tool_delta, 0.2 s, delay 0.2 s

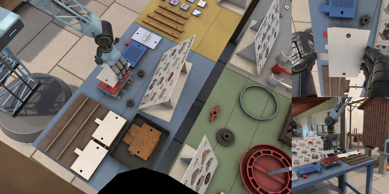R -156 1075 653, 1 100 -2, 86 -2 -51, 142, tips 0 -84 177, 30 81 179, 0 81 179, -30 81 179. Base. Camera 1222, 3 91 41, 100 -3 0

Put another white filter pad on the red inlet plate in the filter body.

R498499507500500500485t500509502i500495501m500494502r500495502 B500500500
